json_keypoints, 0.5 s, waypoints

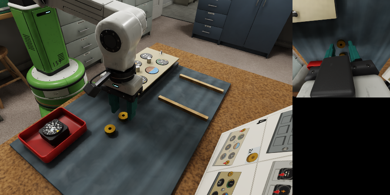R 808 -376 45, -1 0 -100, 100 3 -1, 44. Camera 1037 -670 421, -35 66 -66, 87 50 4
{"arm": {"points": [809.1, -376.1, 164.7, 776.2, -376.6, 44.9, 840.5, -374.5, 44.5]}}

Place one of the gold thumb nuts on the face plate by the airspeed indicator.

{"arm": {"points": [807.8, -374.7, 141.7, 775.1, -375.4, 21.9, 839.4, -373.5, 21.5]}}
